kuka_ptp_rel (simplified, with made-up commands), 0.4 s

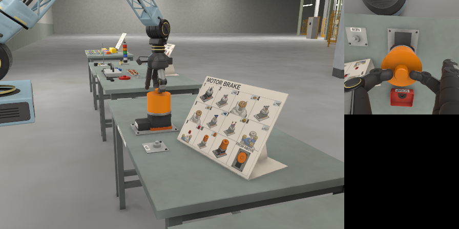R joints 2 37 24 101 -21 47 -50, 704 181 182, -1 -1 -100, 13 99 -1, 37, tips 0 -32 157, 30 110 169, 0 28 160, -30 110 169. Torso joints 530. Base. Camera 186 -1097 472, 40 87 -28, 91 -42 0

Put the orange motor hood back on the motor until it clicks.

PTP_REL {A1 0.62, A2 -1.93, A3 0.81, A4 -0.40, A5 1.04, A6 2.20, A7 -0.77}
GRIP(47.4)
SET_thumb({thumb_x 0.0, thumb_y -2.7, thumb_z 2.9})
SET_index({index_x 0.0, index_y 7.9, index_z -6.8})
SET_middle({middle_x 0.0, middle_y 4.2, middle_z 3.0})
SET_ring({ring_x 0.0, ring_y 9.3, ring_z -7.0})
